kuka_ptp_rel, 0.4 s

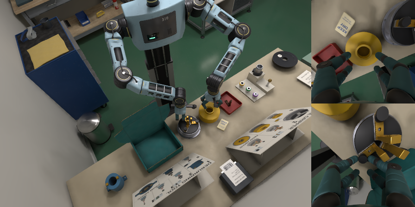R joints 73 11 -106 75 -103 67 -88, 459 -14 99, 0 0 -100, 92 -38 0, 20, tips 18 -18 131, 19 18 131, -19 17 130, -19 -17 130. L joints 60 42 -84 95 -114 78 -50, 463 178 128, 0 0 -100, -24 -97 0, 53, tips 19 35 131, 19 -35 131, -19 -34 131, -19 35 131. Torso joints 905. Base. Camera 997 -176 1138, -55 3 -84, 27 95 -15

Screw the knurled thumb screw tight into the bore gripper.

R: PTP_REL {A1 -0.02, A2 0.30, A3 -0.10, A4 0.19, A5 -0.05, A6 -0.40, A7 -2.73}
R: GRIP(21.0)
R: SET_thumb({thumb_x 0.0, thumb_y -1.1, thumb_z 0.0})
R: SET_middle({middle_x 0.0, middle_y 1.1, middle_z 0.9})
R: SET_ring({ring_x 0.0, ring_y -1.5, ring_z -0.2})
L: GRIP(53.6)
